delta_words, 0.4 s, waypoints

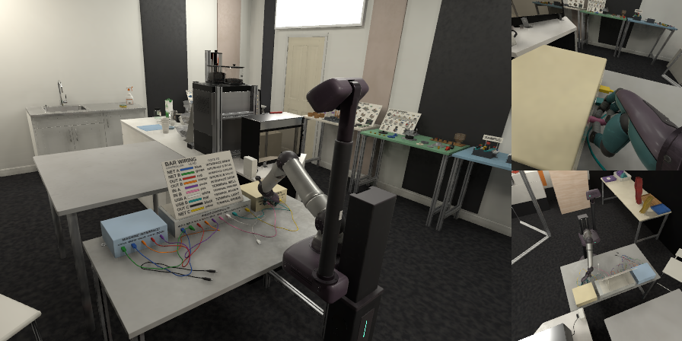R 111 864 1776, -26 88 39, 83 0 56, 0, tips 16 35 106, 19 55 109, 7 45 63, -10 43 56, -22 41 50. Base. Camera 901, 1 34 94, 100 -4 0

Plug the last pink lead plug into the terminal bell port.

R right 13 up 32 near 21 ccw 9 open 6t501495501i500504500m500500500r500500500l501499501 B501500500
